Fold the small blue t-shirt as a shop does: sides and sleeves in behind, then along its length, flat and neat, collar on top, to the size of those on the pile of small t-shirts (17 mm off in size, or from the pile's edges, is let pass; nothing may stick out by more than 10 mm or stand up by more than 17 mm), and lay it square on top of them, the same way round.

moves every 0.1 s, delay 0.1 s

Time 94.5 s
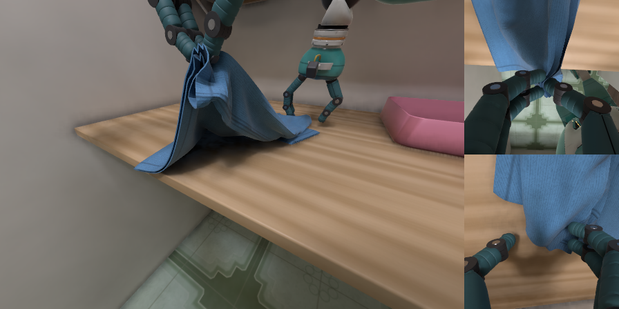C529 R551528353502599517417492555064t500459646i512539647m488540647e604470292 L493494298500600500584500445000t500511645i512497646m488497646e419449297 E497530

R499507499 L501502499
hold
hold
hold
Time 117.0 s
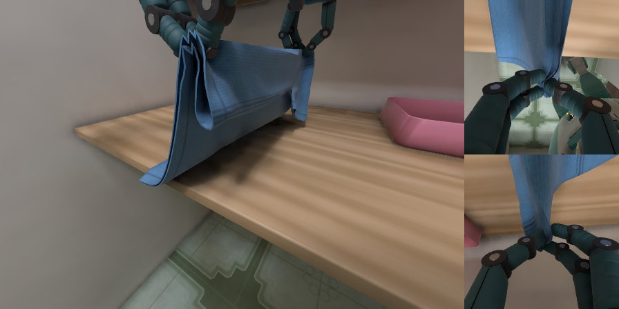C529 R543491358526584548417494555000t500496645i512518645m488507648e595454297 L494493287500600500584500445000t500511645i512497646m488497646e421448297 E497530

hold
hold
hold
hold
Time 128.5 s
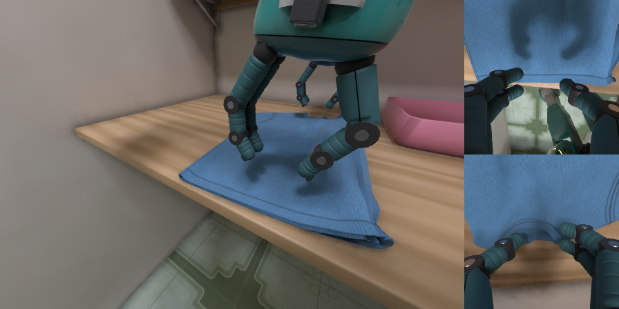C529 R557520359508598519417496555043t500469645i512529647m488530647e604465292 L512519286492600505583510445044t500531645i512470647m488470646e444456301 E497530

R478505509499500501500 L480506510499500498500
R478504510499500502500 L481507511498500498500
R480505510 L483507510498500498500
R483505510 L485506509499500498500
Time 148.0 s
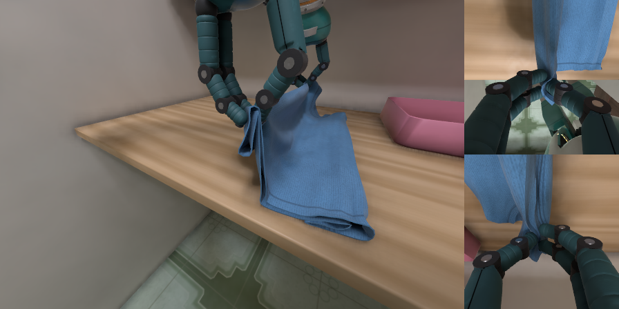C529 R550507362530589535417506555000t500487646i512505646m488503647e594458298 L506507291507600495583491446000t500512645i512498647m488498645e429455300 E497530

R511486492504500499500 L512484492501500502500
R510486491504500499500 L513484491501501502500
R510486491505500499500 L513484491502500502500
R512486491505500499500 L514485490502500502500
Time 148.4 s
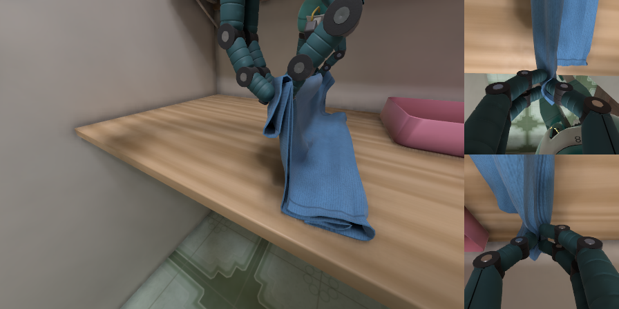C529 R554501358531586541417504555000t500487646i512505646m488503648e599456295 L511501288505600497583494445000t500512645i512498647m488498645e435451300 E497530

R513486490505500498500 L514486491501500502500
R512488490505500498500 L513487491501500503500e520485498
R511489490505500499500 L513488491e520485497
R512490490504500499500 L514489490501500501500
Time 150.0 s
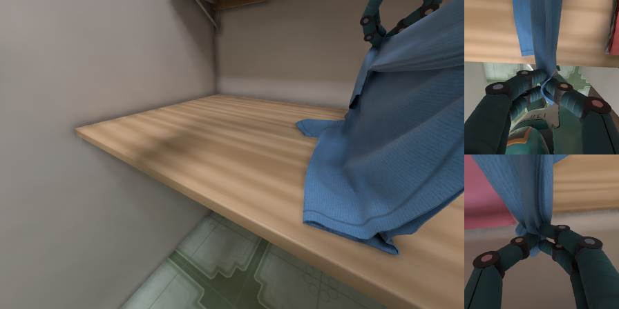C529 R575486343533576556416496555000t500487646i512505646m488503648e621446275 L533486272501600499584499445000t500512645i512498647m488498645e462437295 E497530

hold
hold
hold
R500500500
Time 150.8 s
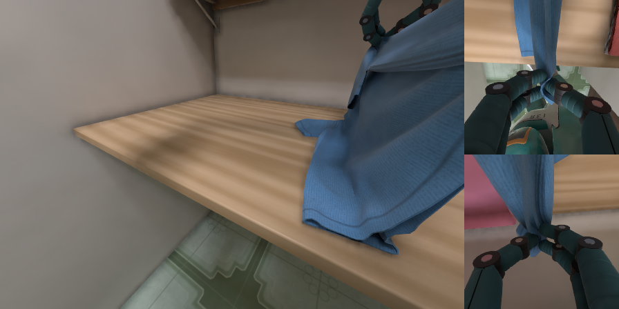C529 R574486344533576556416496555000t500487646i512505646m488503648e621446276 L533486272501600499584499446000t500512645i512498647m488498645e462437295 E496530

E422507
E434506
hold
hold
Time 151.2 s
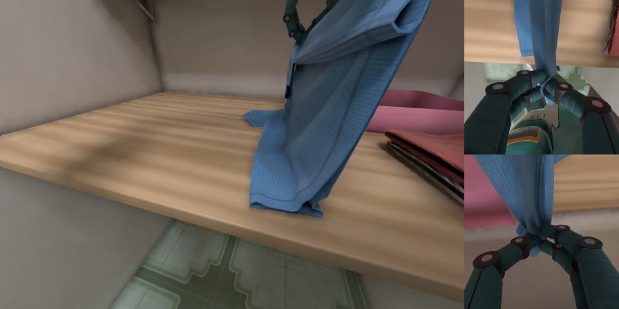C532 R539485356517576562405496530000t500487646i512505646m488503648e602446304 L519486276501600499595499470000t500512645i512498647m488498645e444436280 E478532

hold
hold
hold
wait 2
R504500499 L504499499
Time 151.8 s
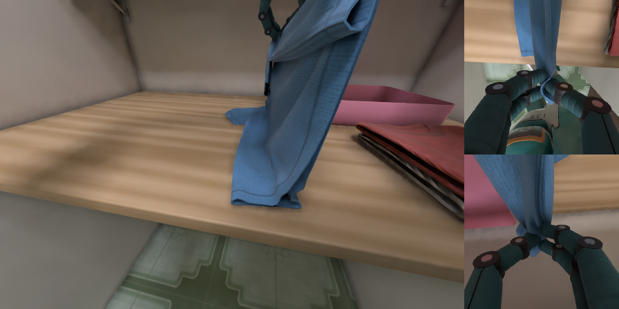C533 R529491366511576564402496521000t500487646i512505646m488503648e597452319 L516491284501600500598499479000t500512645i512498647m488498645e441442281 E476532

R507500498 L508499498
R510501498 L511500497
R512501498500500501500 L512502497500500499500
R512501498 L513502497
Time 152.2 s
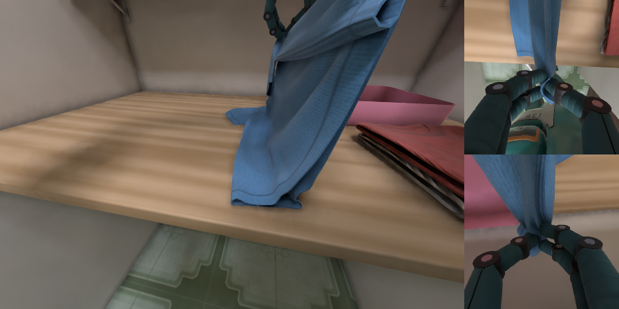C533 R532491365511576564402496521000t500487646i512505646m488503648e599451317 L519491284501600500598499479000t500512645i512498647m488498645e444442281 E476532

R512502498 L514502497500500499500
R512503498 L513503497500500499500
R511504498499500501500 L512504497500500498500
R511505498 L512505498500500498500
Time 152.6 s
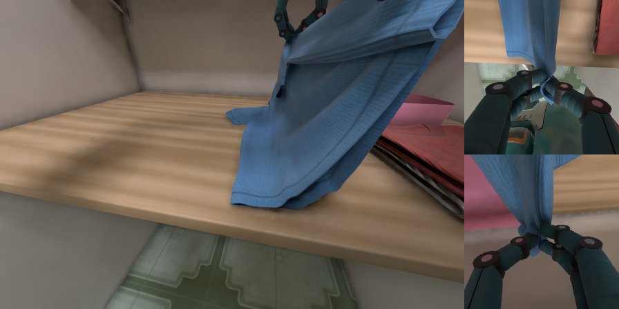C533 R538492364510576564402495521000t500487646i512505646m488503648e604450314 L525493282503600499598497479000t500512645i512498647m488498645e449442281 E476532

R510506498499500501500 L511507499499500498500
R510507499498500502500 L510508499499500497500
R509508499 L508509498
R507508498499500501500 L507508498500501498500
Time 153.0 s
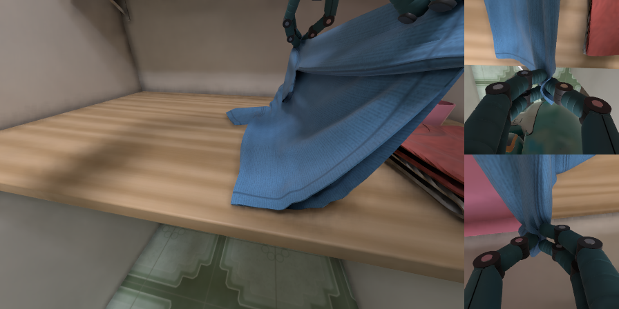C533 R542495363508578562403493522000t500487646i512505646m488503648e609450310 L530496282506600498598493479000t500512645i512498647m488498645e452444282 E476532

R504507499 L505507499500501498500
R502504500499500500500
hold
hold
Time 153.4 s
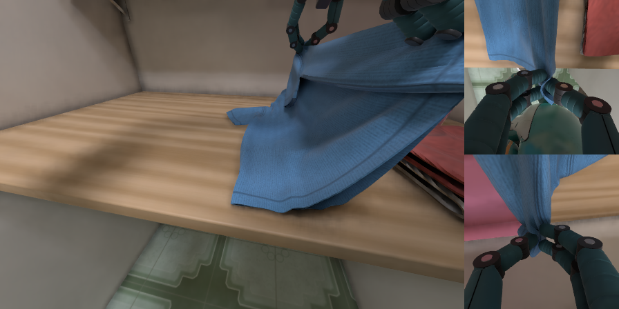C533 R544497363508579561403493522000t500487646i512505646m488503648e611449308 L532498281508600498597492478000t500512645i512498647m488498645e452446282 E476532

hold
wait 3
R499500500 L498500501
R497499500 L495500501
R495499501 L492500502
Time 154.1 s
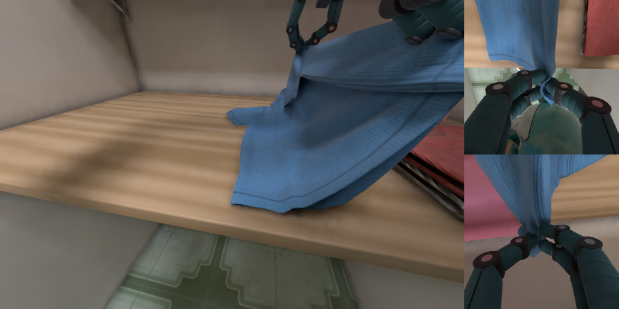C533 R543497363508579561403493522000t500487646i512505646m488503648e611450308 L531498281508600498597492478000t500512645i512498647m488498645e451447282 E476532

R494499501 L491500502
R495499501500500499500 L491500502500500501500
R495500501 L490500502
R493500502500500499500 L490501503
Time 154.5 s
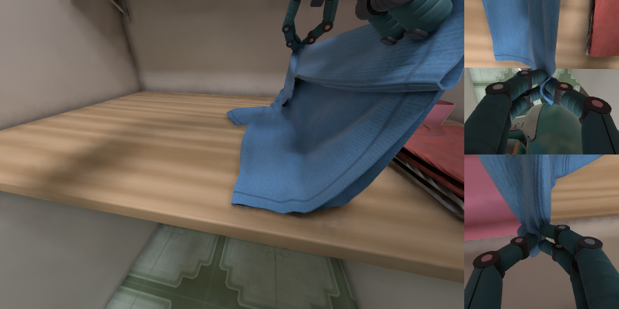C533 R541497363508579561403494521000t500487646i512505646m488503648e609450310 L528498282508600498597492478000t500512645i512498647m488498645e449447282 E476532

R492500502 L490501503
R492501503499500499500 L489501502
R491502503498500499500 L488503502
R490505503498500498500 L486505503
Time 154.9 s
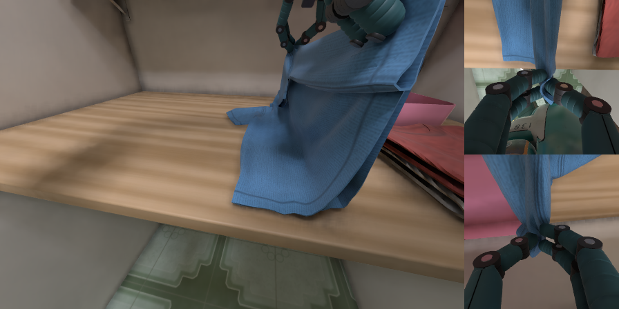C533 R538497364509580560402495522000t500487646i512505646m488503648e604452314 L522498283507600498597492478000t500512645i512498647m488498645e443448282 E476532

R489508503498500498500 L485506503
R488510503498500498500 L485507504
R487511503497500498500 L485508505499500499500
R487510504496500499500 L485509504499500498500
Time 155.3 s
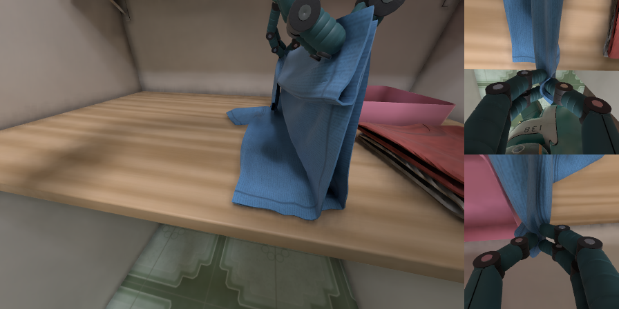C533 R533500365511581557402498522000t500487646i512505646m488503648e600454317 L517501285507600498597492478000t500512645i512498647m488498645e438449282 E476532

R486510504496500499500e484502509 L485510503500500498500
R486512505496500498500e481504510 L485510503500500498500
R484513506495500498500 L485511503499500498500
R484514506495500499500 L484513505499500497500
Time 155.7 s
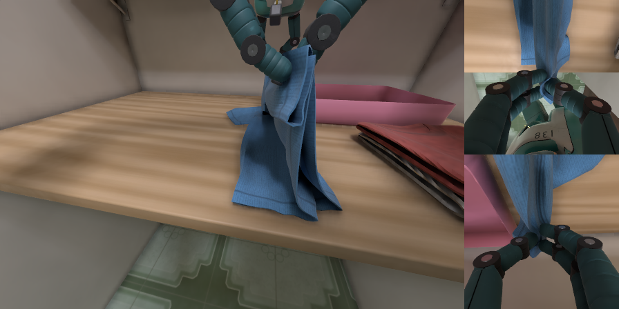C533 R527505367514584552402502522000t500487646i512505646m488503648e593456322 L510505286510599498597489478000t500512645i512498647m488498645e430454281 E476532

R484513506495500499500 L483514506
R484515505495500498500 L483514505500500498500
R483516505495500498500 L484515504500500497500
R483516505495500498500 L484515503499500497500
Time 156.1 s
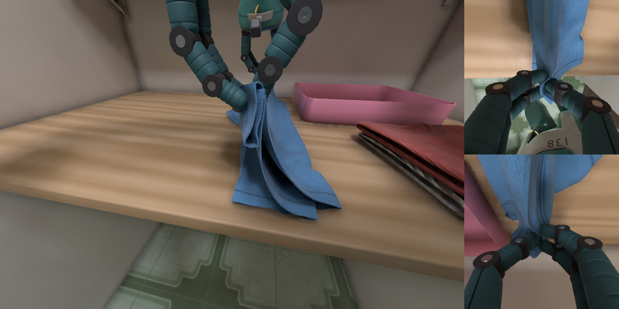C532 R518507367515588545402506521000t500487646i512505646m488503648e582456324 L502506286514599497597486479000t500512645i512498647m488498645e420455276 E476532

R484516505495501498500 L484515503499500497500
R485515505494501498500 L486514503499500496500
R486514505494501498500 L488514503499500495500
R486514505494500498500 L488515503499500496500
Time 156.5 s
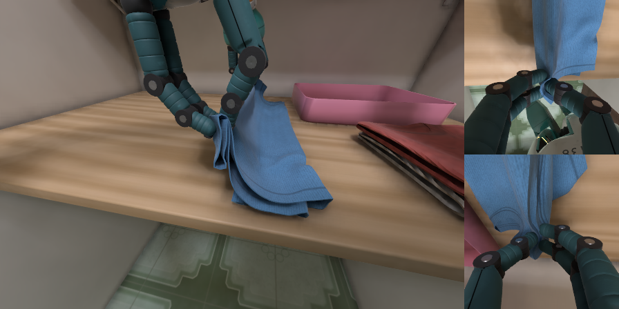C532 R511514369519591537403511521000t500487646i512505646m488503648e572460327 L495513287519598495596480479000t500512645i512498647m488498645e411461273 E476532

R486515504494500498500 L488515502500500496500
R486515504494501497500 L489514503500500496500
R487514505495501497500 L489513504499500496500
R488512505495501498500 L490512504499500496500
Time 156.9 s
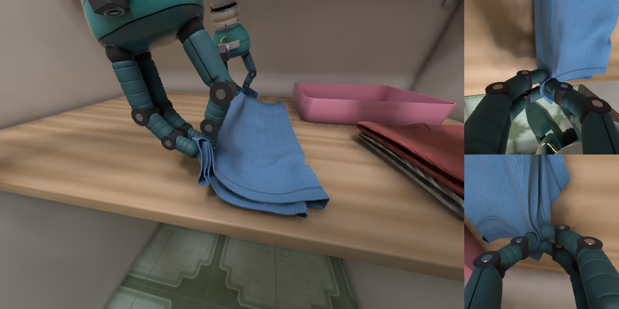C532 R505520371522593528404517521000t500487646i512505646m488503647e562463328 L490519289526597495594474479000t500512645i512498647m488498645e404467269 E476532

R489510504495501498500 L490511502499500496500
R489508503497500498500 L492510502
R490507503498500498500 L492509502500500499500
R491507503498500499500 L494509502500500499500
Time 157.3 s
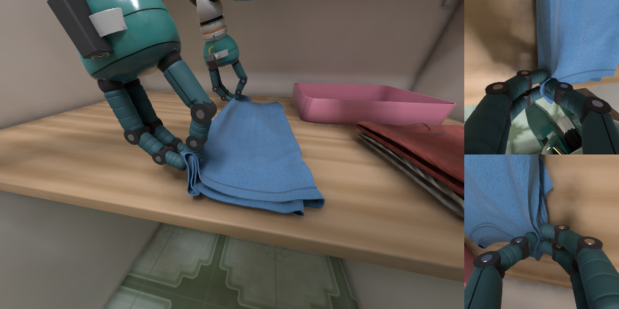C532 R500525373526594522405522521000t500487646i512505646m488503647e553466328 L486524290531595493593469480000t500512645i512498647m488498645e399472265 E476532

R492506503498500499500 L495508501
R493505502498500499500 L495507501500500499500
R493503502499501499500 L494507501500500498500
R493504501499501499500 L495506502e495501496
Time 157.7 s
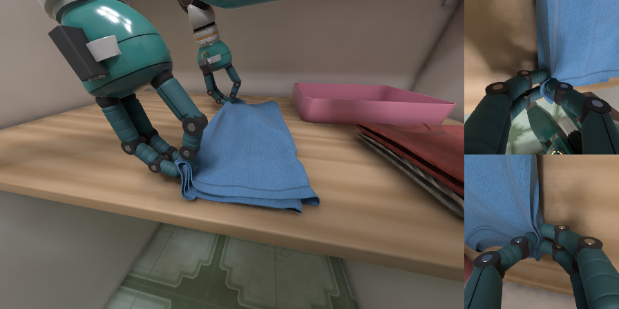C532 R497528374528594518405524520000t500487646i512505646m488503647e546467328 L484528291532595493592467480000t500512645i512498647m488498645e397474263 E476532

R494503501499500499500 L496504502
R497502501 L498502501
hold
R500500500500500500500
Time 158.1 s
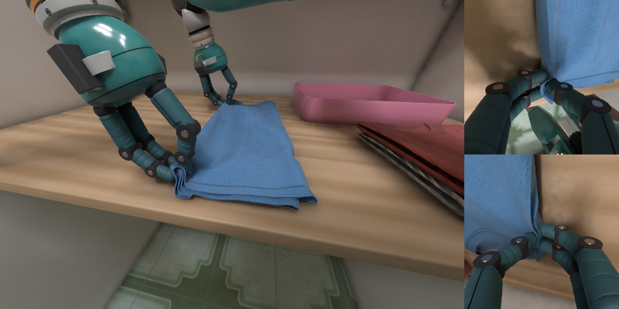C532 R495529374529594517406526521000t500487646i512505646m488503647e542468327 L482529291533594493592466480000t500512645i512498647m488498645e396474261 E476532

hold
Li500496500m500496500
hold
Li500496500m500496500
Li500496500m500496500
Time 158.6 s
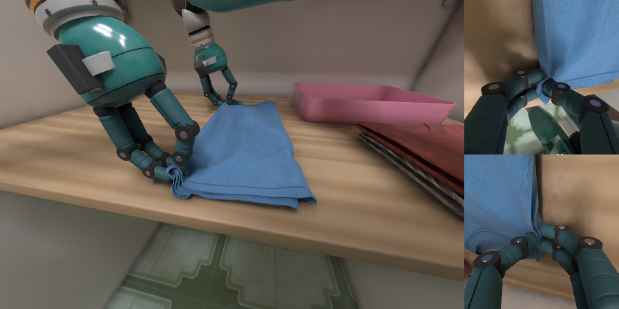C532 R495529374529594517406526521000t500487646i512505646m488503647e542468327 L482529291533594493592466480000t500506643i512492648m488492646e396474261 E476532

Li500496500m500496500
Li500496499m500496499
Li500496499m500496499
Li500496499m500495499
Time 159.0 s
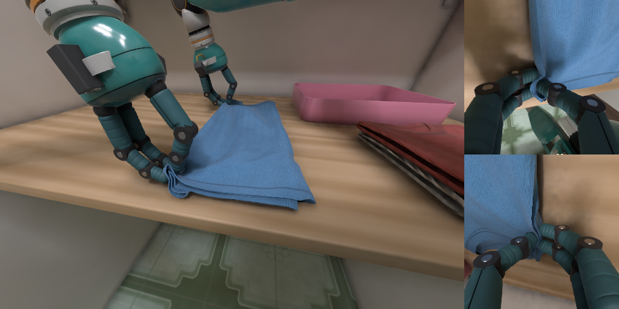C532 R495529374529594517406526521000t500487646i512505646m488503647e542468327 L482529291533594493592466480000t500502641i512487648m488487646e396474261 E476532

Li500496499m500494500
Li500496499m500493501
Li500496499m500493501
Li500495500m500493501
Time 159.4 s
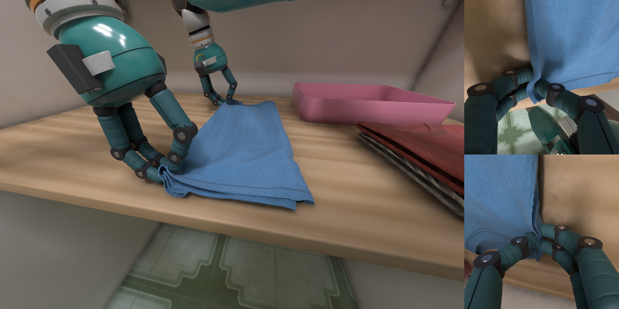C532 R495529374529594517406526521000t500487646i512505646m488503647e542468327 L482529291533594493592466480002t500500640i512483647m488480646e396474261 E476532

Li500494500
Li500494500
Li500495500
hold
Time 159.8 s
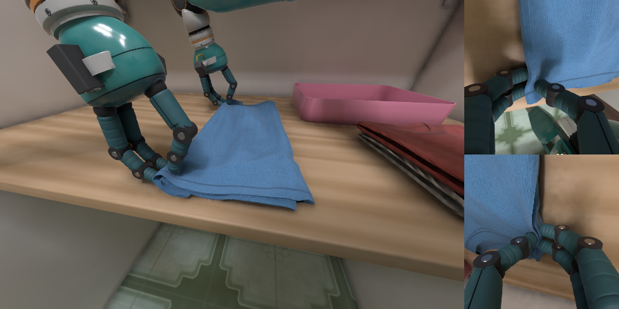C532 R495529374529594517406526521000t500487646i512505646m488503647e542468327 L482529291533594493592466480007t500500640i512476646m488475647e396474261 E476532

Ri500504500m500504500
hold
Ri500504500m500504500
Ri500504500m500504500
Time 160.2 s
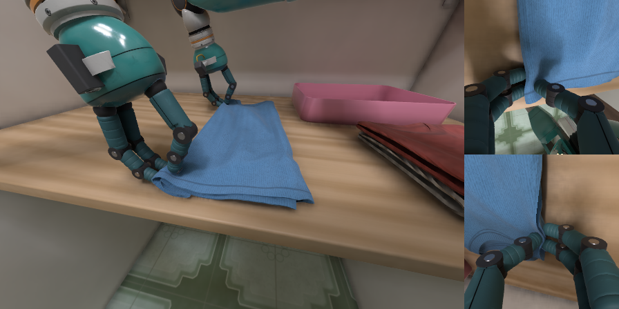C532 R495529374529594517406526521000t500494644i512511647m488509649e542468327 L482529291533594493592466480008t500500640i512474646m488475647e396474261 E476532

Ri500504499m500504499
Ri500504499m500504499
Ri500504499m500504499
Ri500504499m500504499
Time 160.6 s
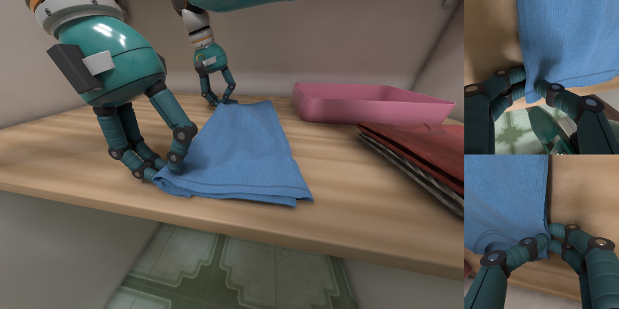C532 R495529374529594517406526521000t500501641i512517647m488515648e542468327 L482529291533594493592466480008t500500640i512474646m488475647e396474261 E476532

Ri500505500m500504499
Ri500506500m500504499
Ri500506500m500504499
Rm500505499
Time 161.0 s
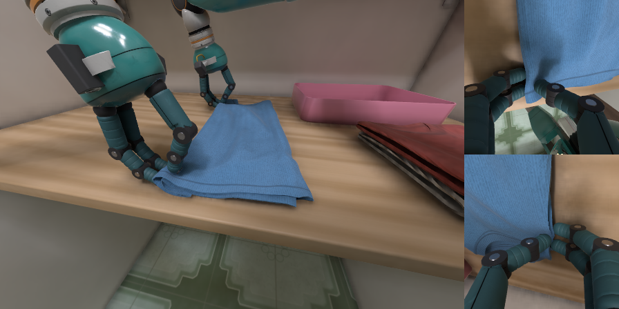C532 R495529374529594517406526521002t500503640i512524647m488520647e542468327 L482529291533594493592466480008t500500640i512474646m488475647e396474261 E476532

Rm500505500 Lm500498500
Rm500505500 Lm500497500
hold
Lm500497500
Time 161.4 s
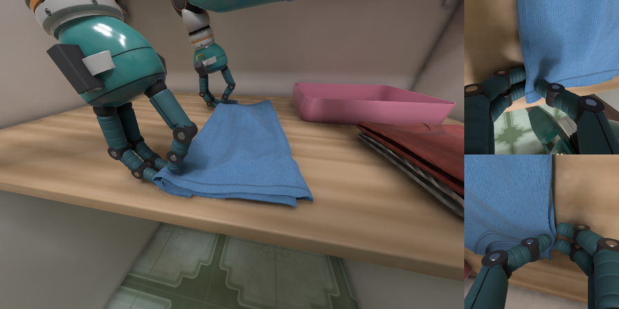C532 R495529374529594517406526521006t500503639i512526647m488525647e542468327 L482529291533594493592466480009t500500640i512474646m488474646e396474261 E476532

hold
R498500501 L498500500
R497499501500500501500 L497500501500500502500m500498501
R496498501500500502500 L496499501500500503500m500500501
R497497501500500503500 L497497501501500503500m500502501
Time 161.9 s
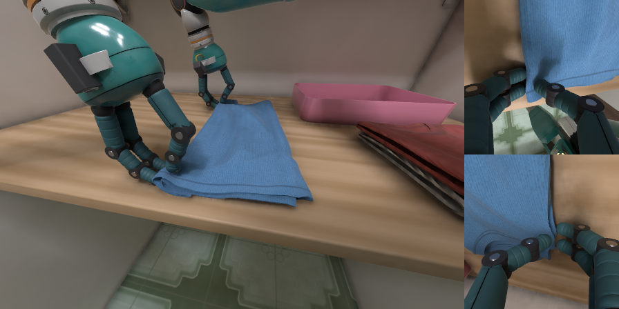C532 R494529375529594517405525520006t500503639i512526647m488526647e541468327 L481529291532594493592467480009t500500640i512474646m488472646e396474261 E476532

R497496500501500503500 L497496501501500504500
R498495500501500504500 L498495501501500505500m500502500
R499494500501500505500 L499492501501500505500
R501492499501500506500e515493502 L499488500501500506500
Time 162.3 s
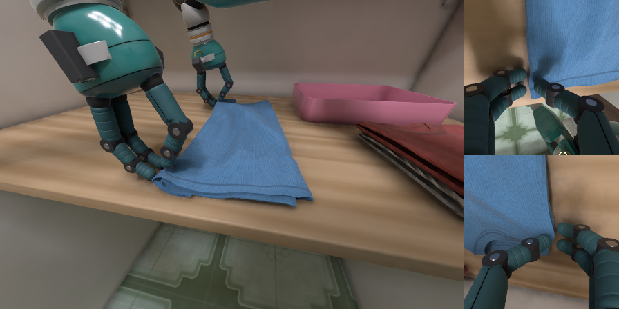C532 R492527375524595518404520521006t500503639i512526647m488526647e543468327 L480528292526596494594473479009t500500640i512474646m488474647e397471263 E476532

R501490497501500506500 L499486500501500507500
R501487497501500506500 L500484501501500506500
R501489497501500505500 L501485501501500505500
R502490498501500504500 L501485501501500504500
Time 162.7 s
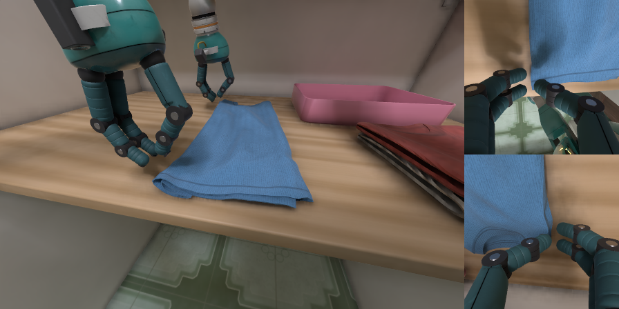C532 R495527377516597519403511521006t500503639i512526647m488526647e552470331 L481527295518598496596482479009t500500640i512474646m488474647e401470269 E476532

R502494499500500503500 L501491501
L501497501500500501500
hold
hold
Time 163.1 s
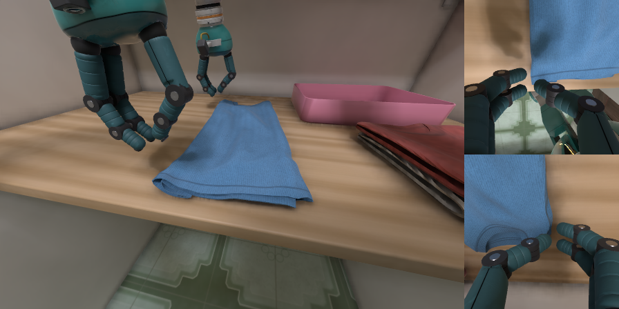C532 R495524376511597520403507521006t500503639i512526647m488526647e555469331 L481522295514599497597486479009t500500640i512474646m488474647e403466270 E476532

R502500502498500501500t500487504i500492500m500492500 L502501499500500501500t500514504i500508500m500508499
R505500505497500502500t500478506 L504502498501500503500t500519505
R508502508496501503500 L506504498501500504500t500517505
R508503508494501504500 L507505498501500504500m500503500
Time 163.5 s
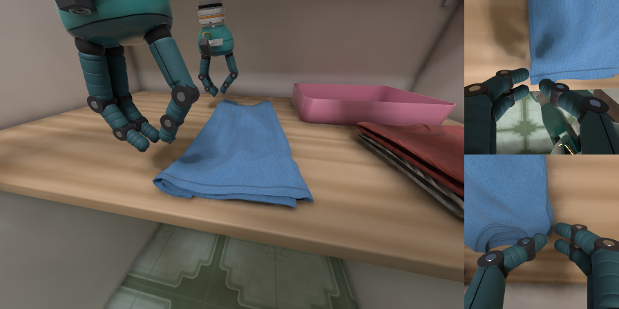C532 R495520375509598517402506521014t500489644i512520647m488520647e555465328 L481519292511599498597489479016t500513644i512480647m488480647e405462269 E476532

R507504507493500505500 L506506497501500505500
R507504506494500505500 L505507497501500505500
R506506504495500503500 L504509498501500504500t500501500
R504507502496500502500 L502510499501500503500
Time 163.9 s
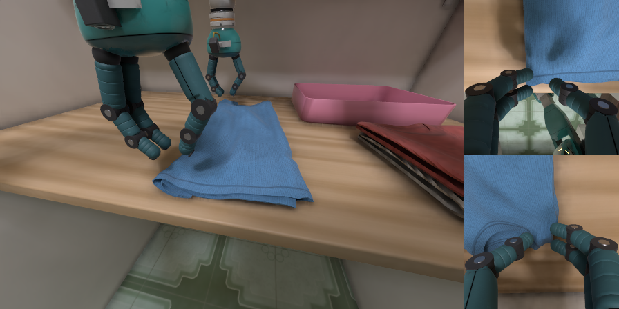C532 R497522377503600509402501521020t500481645i512518647m488518647e556466328 L483521291505600499598495479020t500518645i512482646m488482647e408461271 E476532

R501509501497500501500 L501511499
R501511501498500500500 L501512499
R500513500 L501513499
R500513499 L501513500
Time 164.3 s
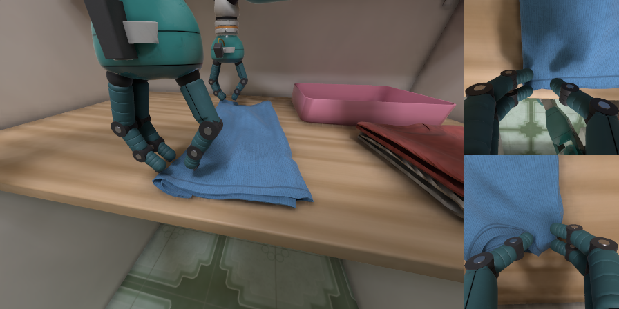C532 R498526378501600503402501521020t500481645i512518647m488518647e555468328 L484526291502600500598498479020t500519645i512482646m488482647e410464272 E476532

R500512499499500499500 L501512500
R500510500 L500510500
R500506500
L500503499
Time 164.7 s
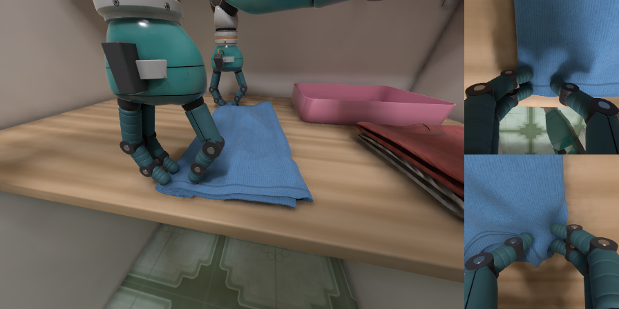C533 R500535380502600502402502522020t500481645i512518646m488518647e556475330 L485535293502600500598498478020t500519645i512482646m488482646e412471275 E476532

L500503500
hold
L500502500
R500500500501500500500i500501501 L500499500i500499501
R500496499 L500495501
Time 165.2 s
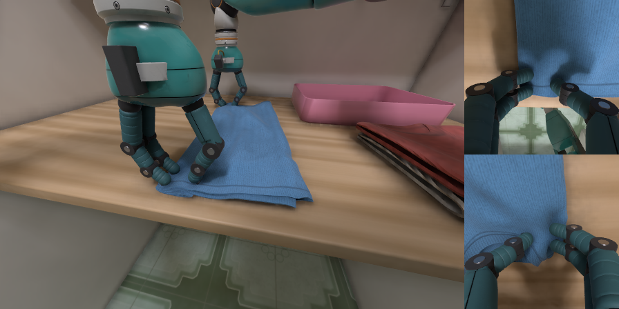C532 R500535380502600503402501522020t500481645i512517646m488518646e556475330 L485535293502600500598498478020t500519645i512483646m488482646e412471275 E476532

R501492499502500499500 L500491501
R500488500503500500500 L500488501
R500486500503500500500 L500487501
R500486499503500500500 L500487501
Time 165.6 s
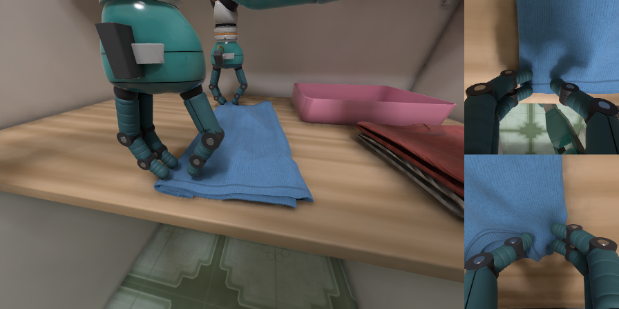C532 R498528377502600506402501521020t500481645i512518647m488518647e556469328 L484528291502600500598498479020t500519645i512481647m488482647e410465272 E476532

R500488499 L501489501
R501491500502500500500 L501491501
R501495500 L501495501
hold
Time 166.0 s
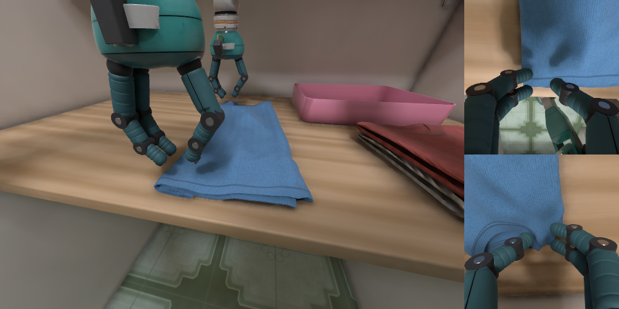C532 R499522377502599510402500521020t500481645i512518647m488518647e558467328 L484522291502600500598498479020t500519645i512481647m488482647e411462272 E476532

hold
hold
R503500500500504500500 L500499503500496500500
R506500499499507501500e506497500 L500498506499493500500
